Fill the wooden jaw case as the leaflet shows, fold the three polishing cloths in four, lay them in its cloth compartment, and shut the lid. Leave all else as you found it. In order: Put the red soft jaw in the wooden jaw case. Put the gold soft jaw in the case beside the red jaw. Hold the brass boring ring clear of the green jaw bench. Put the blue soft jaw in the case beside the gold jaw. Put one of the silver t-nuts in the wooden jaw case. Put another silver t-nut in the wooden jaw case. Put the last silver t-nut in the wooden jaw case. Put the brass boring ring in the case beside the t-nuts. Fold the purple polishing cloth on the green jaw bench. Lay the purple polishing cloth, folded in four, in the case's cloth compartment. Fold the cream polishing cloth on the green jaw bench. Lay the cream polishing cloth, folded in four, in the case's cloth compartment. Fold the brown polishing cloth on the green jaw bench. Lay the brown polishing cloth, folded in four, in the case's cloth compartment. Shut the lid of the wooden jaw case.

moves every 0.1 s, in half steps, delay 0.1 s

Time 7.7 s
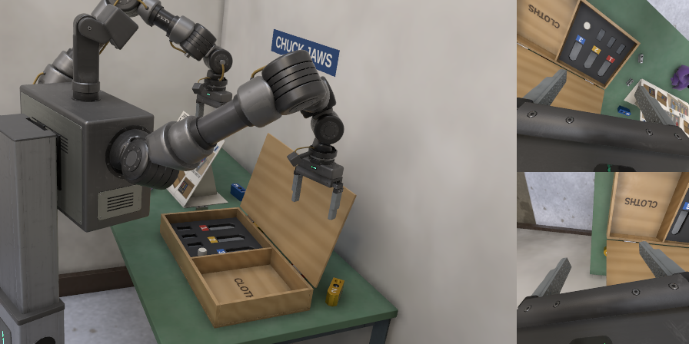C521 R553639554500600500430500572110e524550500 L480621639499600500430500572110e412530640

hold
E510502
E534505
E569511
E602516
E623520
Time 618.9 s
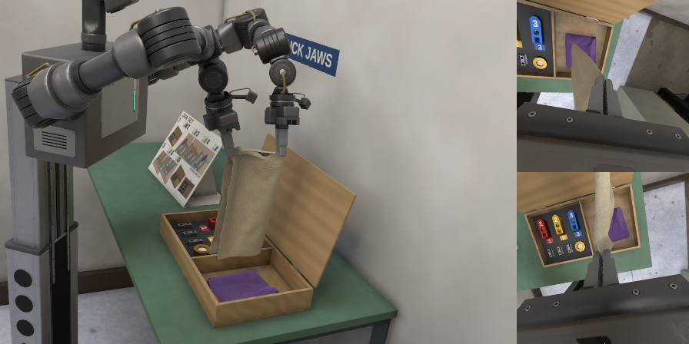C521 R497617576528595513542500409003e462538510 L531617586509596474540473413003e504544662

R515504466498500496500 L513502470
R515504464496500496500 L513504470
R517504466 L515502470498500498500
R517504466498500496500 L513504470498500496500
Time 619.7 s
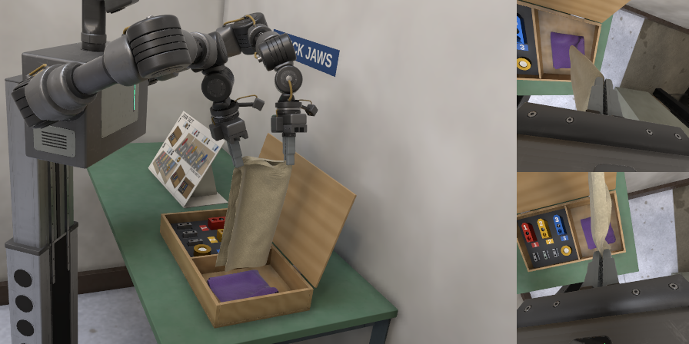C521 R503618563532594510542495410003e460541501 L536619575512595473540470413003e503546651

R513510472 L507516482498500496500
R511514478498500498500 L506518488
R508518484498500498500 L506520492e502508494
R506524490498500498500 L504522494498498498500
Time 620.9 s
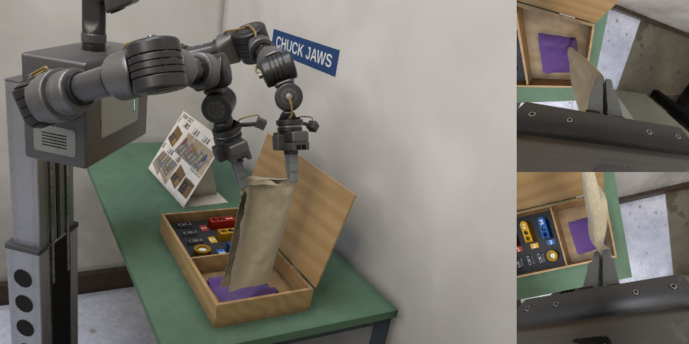C521 R507628554535593508542492410003e460549495 L539629569515595471540468414003e504552646

hold
hold
hold
hold
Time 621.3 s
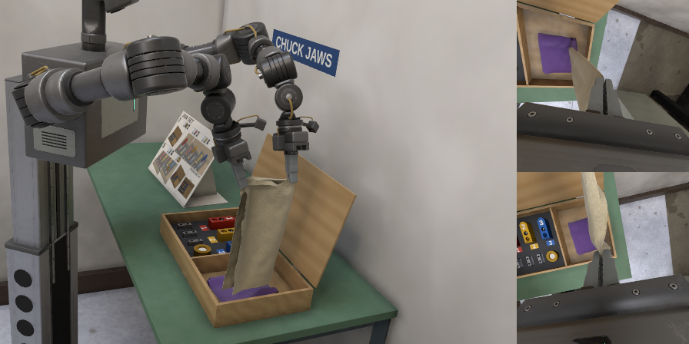C521 R507629554536593508542491410003e460549495 L539629569515595471540468414003e504552646

hold
hold
hold
hold
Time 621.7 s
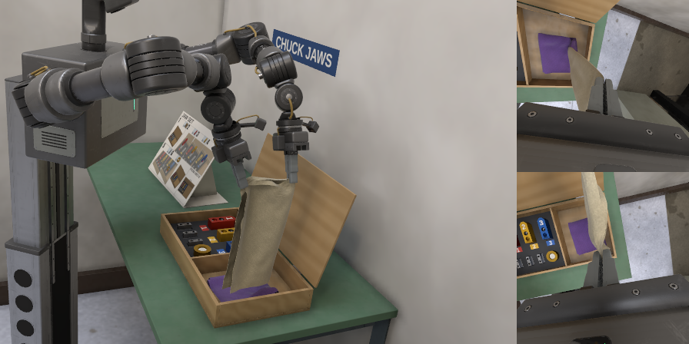C521 R507629554536593508542491410003e460549495 L539629569515595471540468414003e504552646

hold
hold
hold
hold
hold
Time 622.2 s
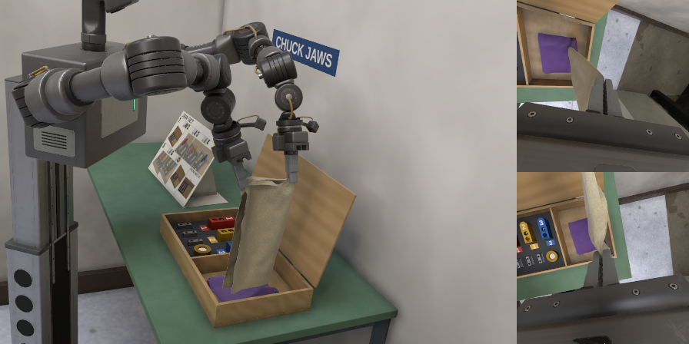C521 R507629554536593508542491410003e460549495 L539629569515595471540468414003e504552646

R500502500 L500500498
R500504500 L502502496
R500508498498500500500 L502504492498500498500
R500510498 L504506490
R502512496e502500504 L506506488498498498500
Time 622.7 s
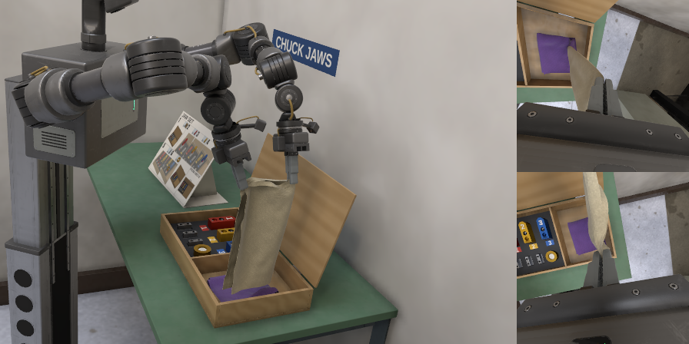C521 R507630554536593507542491410003e460550495 L539629568516594471539467414003e504553645

R502514496498500498500 L508506488
R502516496 L508508486498498498500
R500518496496500498500 L506508484
R502516496 L508508484498500496500
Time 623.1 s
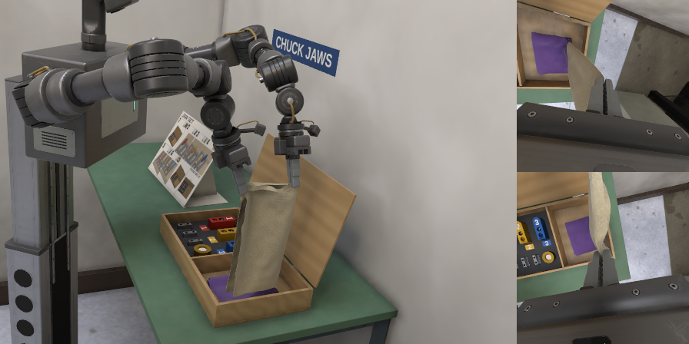C521 R508632553537593506542490410003e461550495 L540631566517594470540466415003e504554643

R502516496 L508508486
R502518496 L506510490498500498500
R500518498 L504514492
R500520500 L502516496
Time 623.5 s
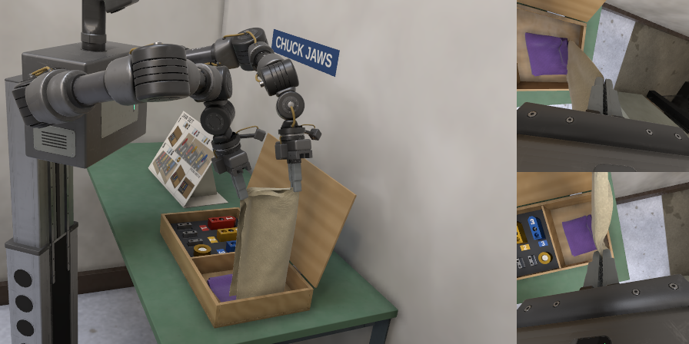C521 R508636553537593505542488410003e462552495 L542632563518593469539465415003e504556641

R500520502 L500520498
R498522504 L498520502
R496522506 L496524506
R494524508502500502500 L494524510
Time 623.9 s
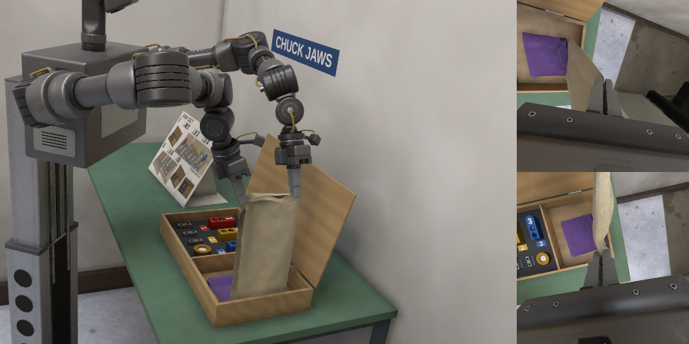C521 R508640553537593505542489410003e463555495 L542636563518593469539464415003e504558640

R494524510 L494524514
R492524514 L493524518502498500500
R493526518502498500500 L491526522504498502500
R491526522 L489528524504500502500
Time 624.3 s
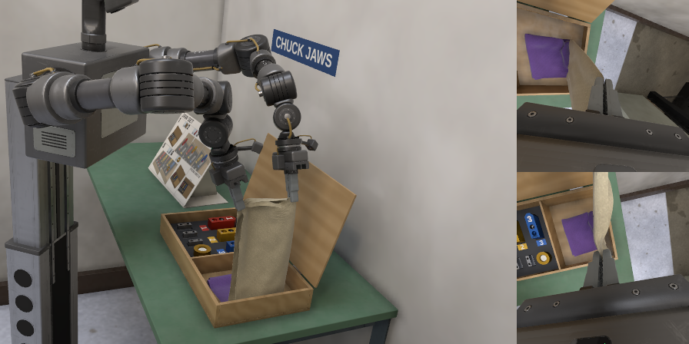C521 R507644555536593506542490410003e465558496 L540641565518594470540465415003e506561643

R489526522504500500500 L489528524504500502500
R489526522 L487528524504500502500
R491526522502500502500 L487526526504500502500
R489528522502500502500 L487528526504500502500
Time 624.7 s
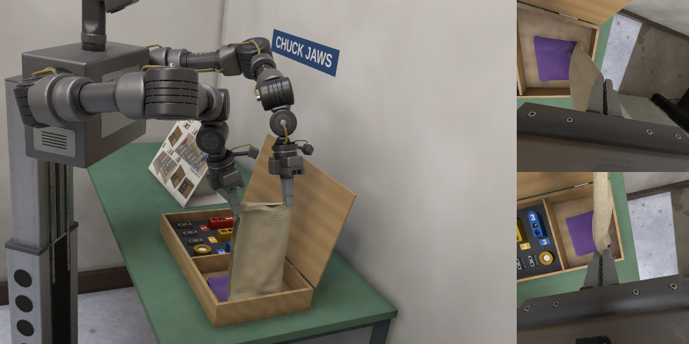C521 R505650560536593508542492410003e468563499 L538647571517595473540468414003e508563646

R489528524504500502500 L487528528504500502500
R487528526504500502500 L487530530504500502500e504504516
R487528528504500502500 L485528532504500502500e504502516
R487528528504500502500 L485528532504500502500e507508518
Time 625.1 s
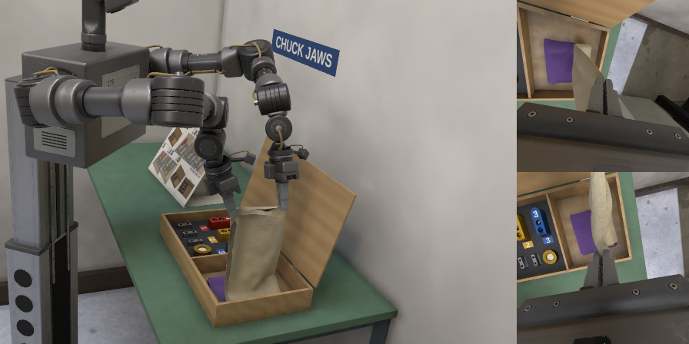C521 R503655564534593510542494409003e470566501 L536652575516595475540470413003e509565649

R485528530506500502500 L485528532504500504500
R485530528 L485530532504500504500
R487530528504500502500 L485530532504500502500
R487530528504498502500e513522522 L485530532504500502500
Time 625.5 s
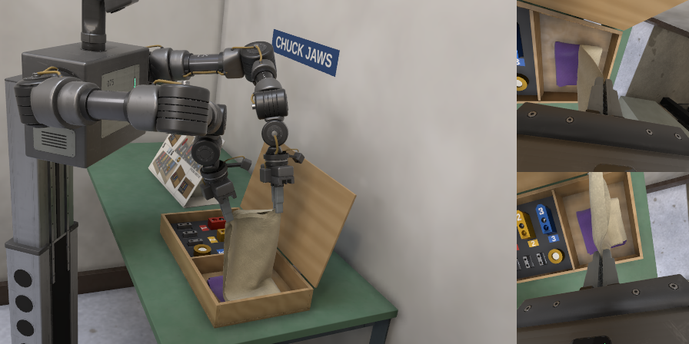C521 R500660569534593513542497409003e473571504 L533657581514596477541473413003e510567652

R485530528506500502500e511522518 L485530532506500502500
R485530528506500502500 L485530532
R485530528 L483528532504500502500
R487528528504500502500 L485528532504500502500
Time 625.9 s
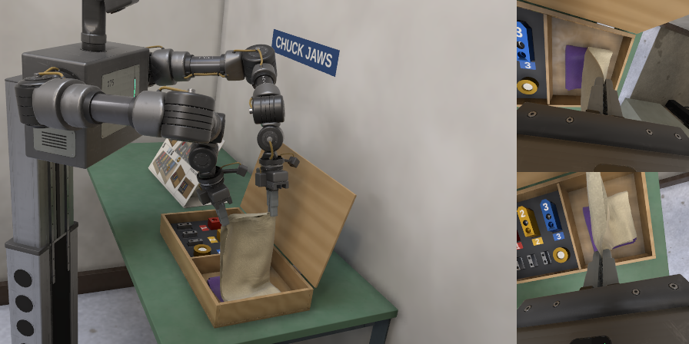C521 R498666574532593516542501409003e475575507 L530663587513597480541476412003e511569656

R487528530504500502500 L485528532504500504500
R487526530504500502500 L485528532504500502500
R487524528504500502500 L485526530504500502500
R485524528 L485522530
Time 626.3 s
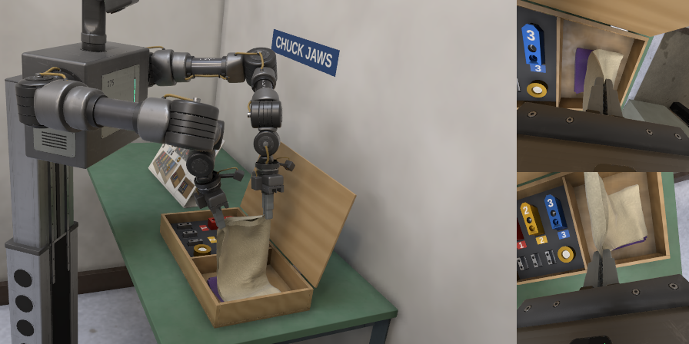C521 R496671580531593518542503409003e477580511 L528668593512598483541479411003e512572660

R485522526504498502500 L485522530504498502500
R485524528 L485522530
R487522528 L485524530504500502500
R487522528502500502500 L485524530
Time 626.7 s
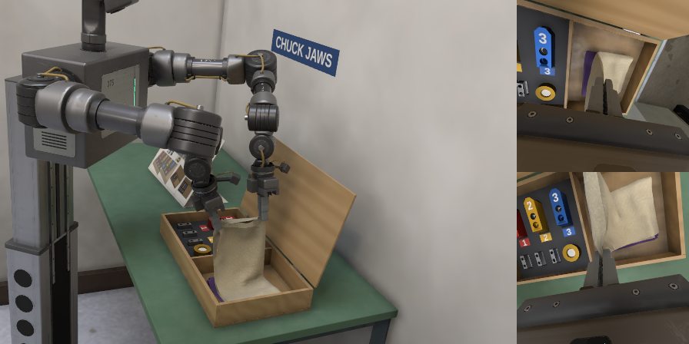C521 R493675585530593520543506410003e478585515 L525672599511598485542481411003e513574663

R489522526 L487524532502500502500e503508518
R487522528504500500500 L487522530502500502500
R485524528504500500500 L485522528504500502500
R485524528 L485524530
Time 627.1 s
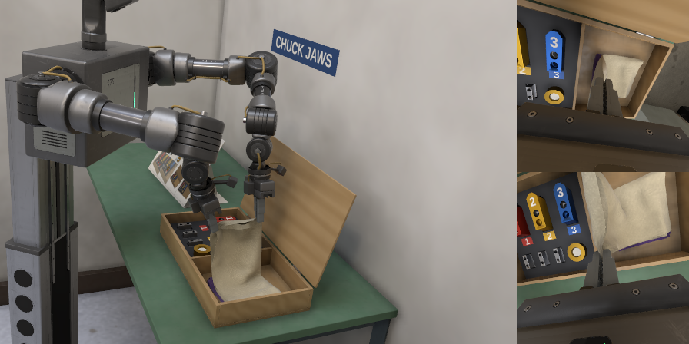C521 R491679590529593521542507410003e480589519 L522676605510598486542483411003e513576667

R487522526502500502500 L485522530
R489520524502500502500 L487520528502500502500
R491516520 L489516524
R492512516502500500500 L493512518
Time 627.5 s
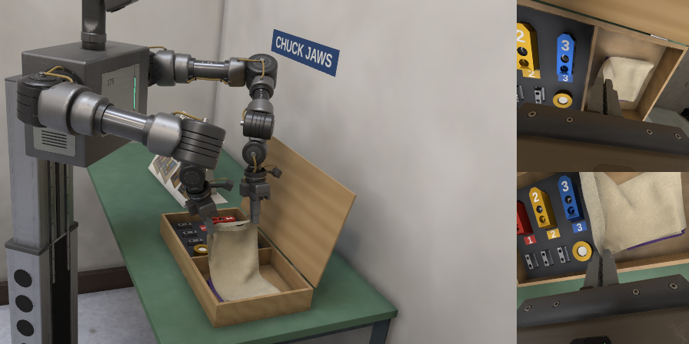C521 R488684595528593523542509410003e480594523 L520680610510599488542485410003e513578670

R494508510 L494508510502500500500
L496506504
hold
hold
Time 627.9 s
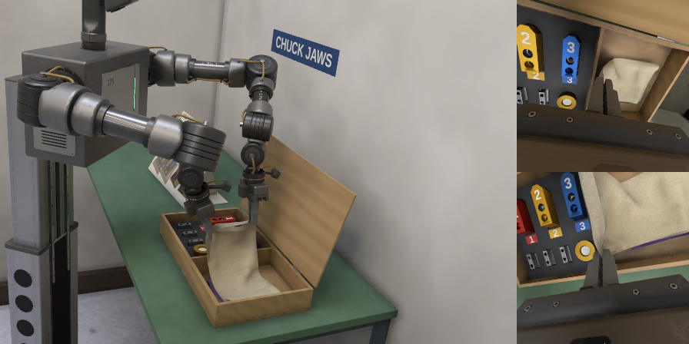C521 R487685597529593523542510410003e480596525 L519682612509599489542486410003e514579671

hold
R500500500
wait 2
R502500496 L502500496
R504500492 L504500492
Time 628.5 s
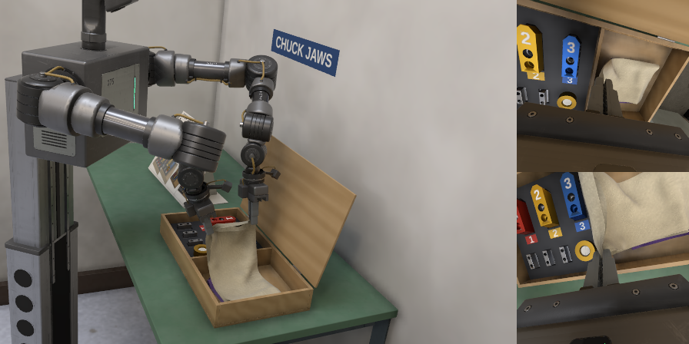C521 R487685597529593523542510410003e480596525 L519682612509599489542486410003e514580671

R508502486 L508500486
R509502480 L509502480
R513502474500500498500 L513502472
R515502470 L517504466498500498500
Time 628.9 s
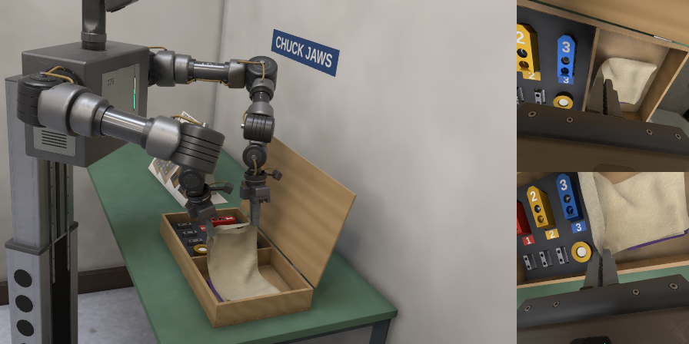C521 R489685594529593523542510410003e480596522 L520682609509599489542486410003e514580669

R519504465498500498500 L519502463
R519506465498500498500 L519504463
R519506467498500498500 L519504465500498498500
R517506468498500498500 L519506465
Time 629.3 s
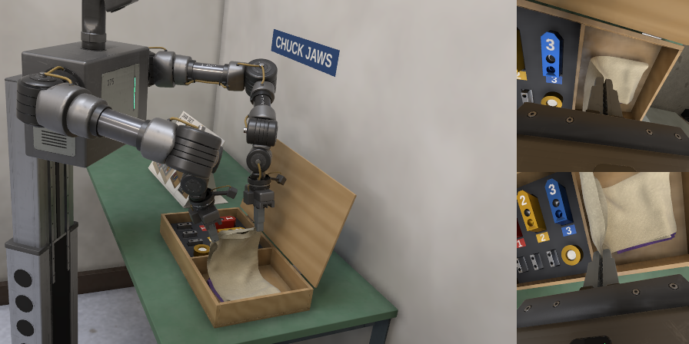C521 R492686588530593522542508410003e478596517 L524683603510599488542485410003e513581664

R517508468 L519508465500500496500
R517512468e491498474 L519512465
R517516468500500498500e489504476 L517514468500500496500e497510462
R517516470e489506474 L517516468e495510462
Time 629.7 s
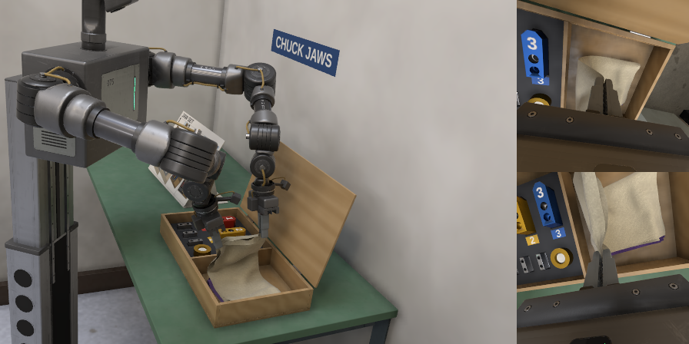C521 R496688582530593522542507410003e476596511 L527685596512599488541484410003e513583657

R517516470498500498500e487514474 L519514467500498496500
R517516470e489508476 L517516468
R517518470e489508480 L517516468
R515518472e487512478 L515518470500500498500
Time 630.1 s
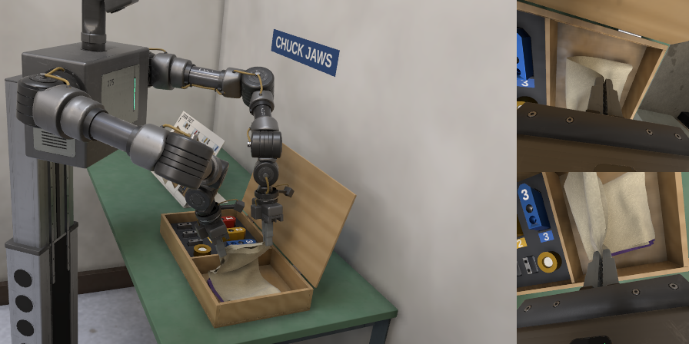C521 R499691576531593521542506409003e474598507 L531688590514598488542484411003e511586650

R513520474e487514478 L517518472
R513520474 L517518472500500496500
R511522476 L513522474
R513522478 L511524476
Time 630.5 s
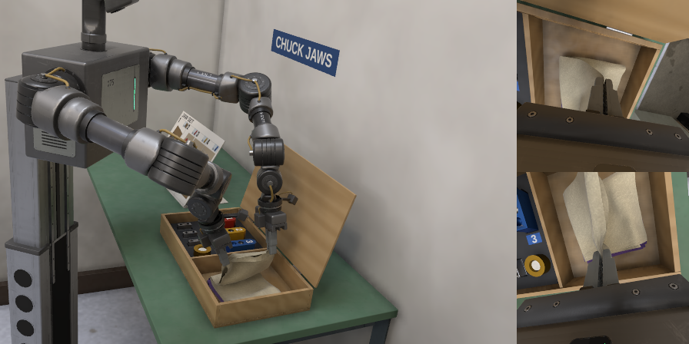C521 R502696571531593521542506409003e472601502 L534692584515598488542483411003e509590642

R511524480 L511522478
R511524480 L513522478500498498500
R511524480 L513524478
R511522480 L513524478
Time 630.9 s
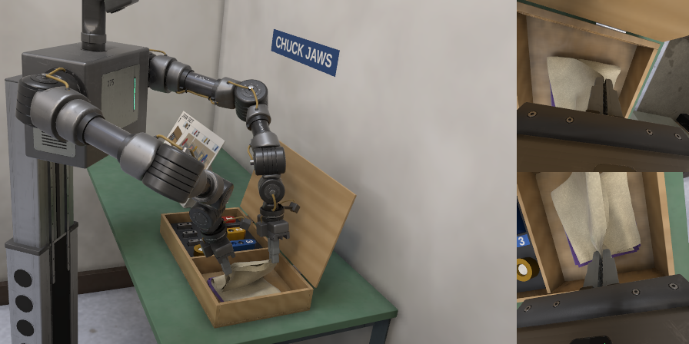C521 R504700567531593521542506410003e470603500 L536696580516598488542483411003e508594638

R509522482 L511522478500500498500
R508522484 L509522482502500498500
R508522486 L508520484
R506522488 L508522486
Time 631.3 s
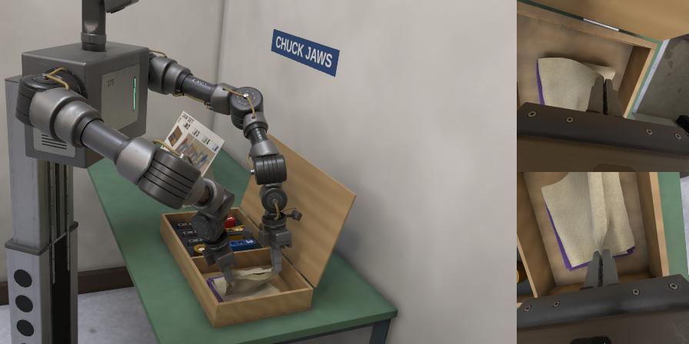C521 R506704564531593521542506409003e469606498 L538700576516598489542483411003e505598632

R506520488502500500500 L508520486502500498500
R506518490 L508520488
R506516490 L506518488
R504514492 L506514490e487526480
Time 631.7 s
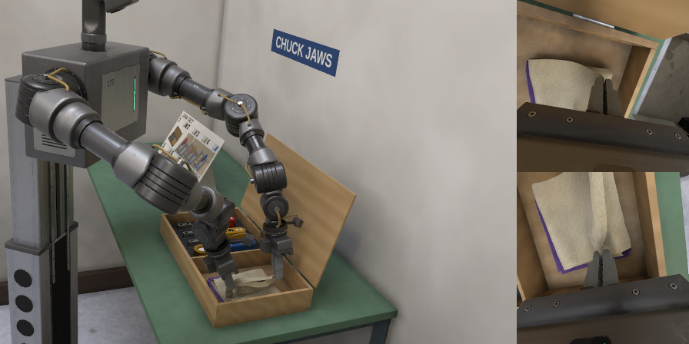C521 R507708562531593521542507410003e467608497 L540704574517598490542484411003e501603627

R502510494 L502510494502500500500e488522486
R502506496 L502508498
hold
hold
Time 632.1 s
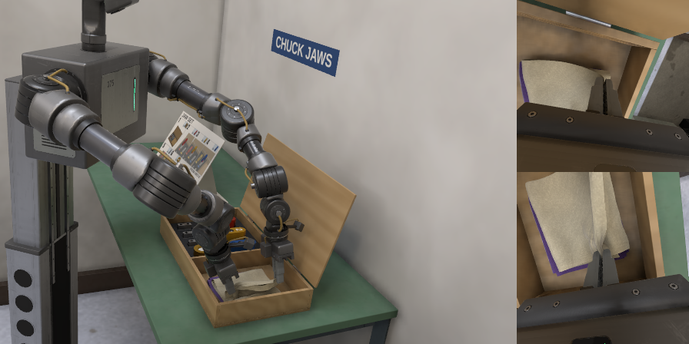C521 R507709560531593521542507410003e467610497 L540706573517598491542485410003e499607624

hold
R500500502502500502540 L498500500500498500540
R500500502502500502540 L498500500500498500540
R500500500500500500537 L500500500500500500540
L500500500500500500535
